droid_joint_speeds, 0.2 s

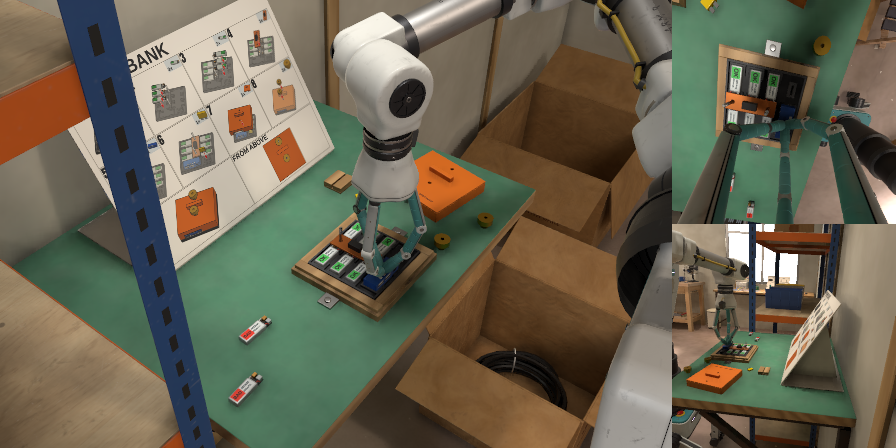R joints 123 56 -118 122 -80 78 84, 412 -188 892, 0 0 -100, -92 39 0, 0, tips 0 -3 199, 5 4 199, -4 4 199. Torso joints 272. Camera 95 429 1582, 40 -63 -66, -85 -53 -1

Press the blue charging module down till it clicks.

[0.03, 0.01, 0.02, 0.01, 0.03, 0.03, 0.00, 0.96, 0.000, 0.000, 0.000, 0.000, 0.000, 0.000, 0.000, 0.000, 0.000, 0.001]
